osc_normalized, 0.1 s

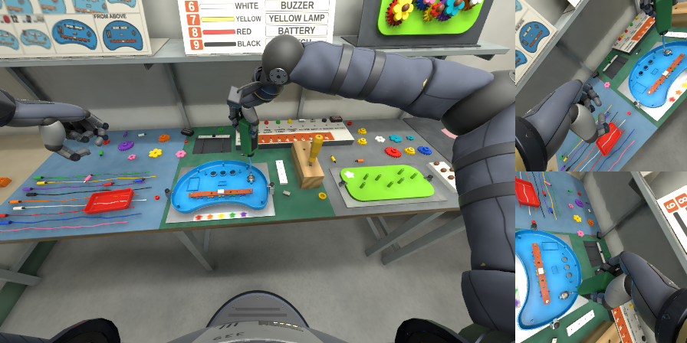R 543 34 236, 7 -5 -100, 68 73 1, 36, tips 14 21 124, 21 71 125, 4 72 126, -12 72 121, -28 67 109. L 421 360 268, 0 0 -100, -97 25 0, 7, tips 17 -31 106, 18 -63 108, 7 -43 74, -10 -41 66, -22 -39 59. Base. Head 0 49. Camera 129 0 533, 66 0 -75, 0 -100 0

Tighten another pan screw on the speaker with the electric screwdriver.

[0.002, -0.002, -0.019, 0.000, 0.000, 0.000, 0.58, 0.000, 0.000, 0.000, 0.000, 0.000, 0.000, 0.000, 0.000, 0.000, 0.000, 0.000, 0.000, 0.000, 0.000, 0.000, 0.000, 0.000, 0.000, 0.000, 0.000, 0.000, 0.85, 0.000, 0.000, 0.000, 0.000, 0.000, 0.000, 0.000, 0.000, 0.000, 0.000, 0.000, 0.000, 0.000, 0.000, 0.000, 0.000, 0.000, 0.000, 0.000, 0.000]
